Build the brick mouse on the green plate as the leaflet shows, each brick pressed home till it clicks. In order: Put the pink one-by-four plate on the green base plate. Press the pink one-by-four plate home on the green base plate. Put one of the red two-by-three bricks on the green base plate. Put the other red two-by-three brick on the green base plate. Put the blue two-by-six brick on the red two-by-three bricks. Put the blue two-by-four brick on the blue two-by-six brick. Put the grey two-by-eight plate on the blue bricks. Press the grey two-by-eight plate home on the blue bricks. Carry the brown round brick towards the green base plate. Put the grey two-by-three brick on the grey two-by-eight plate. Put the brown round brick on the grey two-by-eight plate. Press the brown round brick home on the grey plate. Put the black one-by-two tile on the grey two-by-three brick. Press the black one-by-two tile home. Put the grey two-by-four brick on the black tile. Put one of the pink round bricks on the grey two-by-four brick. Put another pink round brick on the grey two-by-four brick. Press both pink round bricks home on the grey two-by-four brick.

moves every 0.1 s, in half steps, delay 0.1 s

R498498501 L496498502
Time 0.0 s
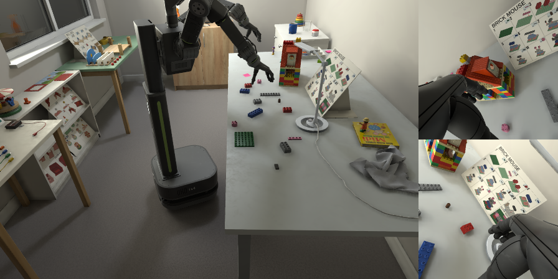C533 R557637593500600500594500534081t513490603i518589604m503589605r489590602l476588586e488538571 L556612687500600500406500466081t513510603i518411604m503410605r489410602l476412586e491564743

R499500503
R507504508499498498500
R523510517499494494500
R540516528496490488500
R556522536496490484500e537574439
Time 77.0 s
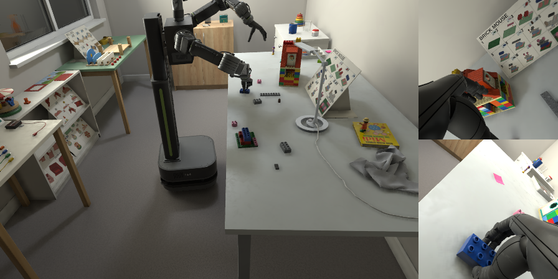C533 R545690687500600500533500594029t513518605i520560605m505560605r492534556l482533550e515615601 L564612695500600500400500491081t513510603i518411604m503410605r489410602l476412586e515564765

Rt501512497i500493498m500494498r500500499l500500499
R498498501t502525492i499485497m500486496r500500498l500500498
Rt504536484i498481494m500482493l501500498
Rt504535485m499484493r500500498l501500498
Rt504533486r500500498l501500498
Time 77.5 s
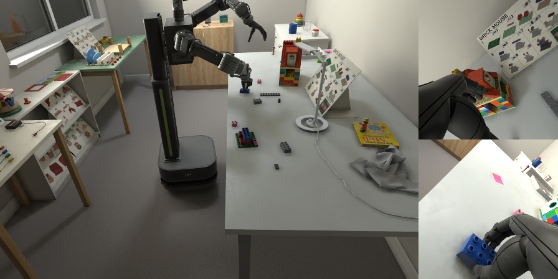C533 R545690687500600500534500594026t513520604i520558605m506558605r492534553l482533548e515615601 L564612695500600500400500491081t513510603i518411604m503410605r489410602l476412586e515564765

Rt503530488i498484495m499485494r500500498
Rt502525492i498487497m500488496r500500498l500500498
R496494502t502520494i499489497m500490497r500500498l500500498
R496486502t501515496i499492498m500492498r500500498
R498474501t501511498i500493499m500494499r500500498l500501498
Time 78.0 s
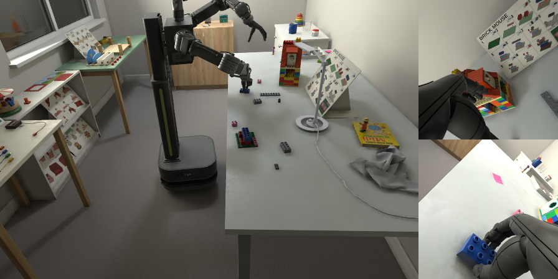C533 R545689687500600500534500594026t513520604i520558605m505559605r492534550l482533545e515615601 L564612695500600500400500491081t513510603i518411604m503410605r489410602l476412586e515564765

R498464501t501508498i500495499m500495499r500501498e504476495
R498454501
R498444501t501510498i499495499l500501499
R498450501t501515497i499493499m500493498r500501499
R496468502t502520495i499490498m500491497
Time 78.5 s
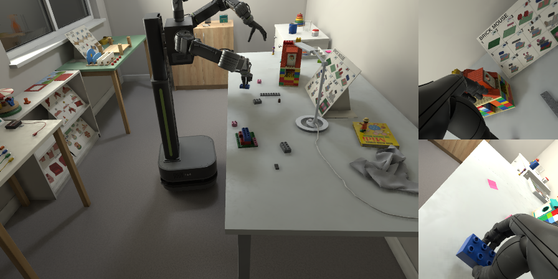C533 R545680687500600500534500594028t513518604i520558605m505559605r492535548l482534543e515610599 L564612695500600500400500491081t513510603i518411604m503410605r489410602l476412586e515564765

Ri499490497
Rm499490496r499501499
Rt501518496m499491497
Rt501517496i499491498
R497498486500504500500
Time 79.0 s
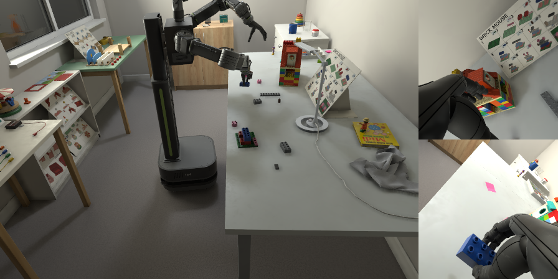C533 R545677687500600500534500594027t513519605i520558605m505558605r491536547l482535543e515608599 L564612695500600500400500491081t513510603i518411604m503410605r489410602l476412586e515564765

R495496457500510500500i499492498m500492497
R491496421499520498500t501516496
R488494389499526498500t501515496m500493497
R485494367500532500500m499493498
R484494356500534500500t502515497i499493499
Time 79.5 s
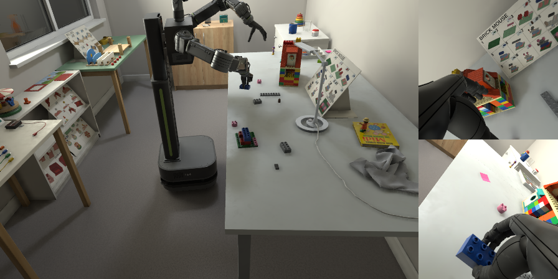C533 R544677668501600500548500588027t513518604i520558605m505558605r491536547l482535543e501607585 L564612695500600500400500491081t513510603i518411604m503410605r489410602l476412586e515564765

R484494352500536500500t502517496i499492498
R483494350500536500500t502518495m500492497
R484492349500536500500t501516496
R484492349498536501500
R484492349498536501500
